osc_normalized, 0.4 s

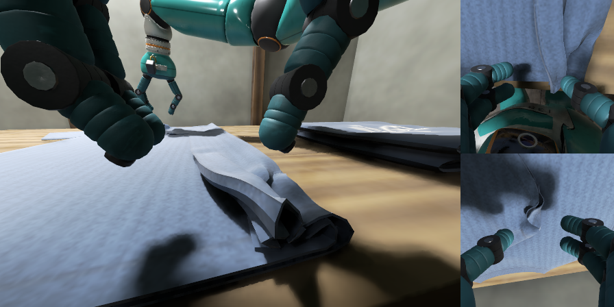R 719 -53 897, 30 7 -95, 21 97 13, 45, tips 0 -32 146, 12 30 147, -12 30 147. L 238 -62 882, 1 3 -100, -23 -97 -3, 45, tips 0 32 145, 12 -31 146, -12 -30 147. Base. Head -25 15. Camera 172 -40 884, 88 -41 -26, -42 -91 0

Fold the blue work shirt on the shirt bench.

[-0.071, 0.000, 0.138, 0.000, 0.000, 0.000, 0.28, 0.000, 0.000, 0.000, 0.000, 0.000, 0.000, 0.000, 0.000, 0.000, 0.023, 0.008, 0.103, 0.000, 0.000, 0.000, 0.29, 0.000, 0.000, 0.000, 0.000, 0.000, 0.000, 0.000, 0.000, 0.000, 0.000, 0.000, 0.000, 0.000, 0.000]
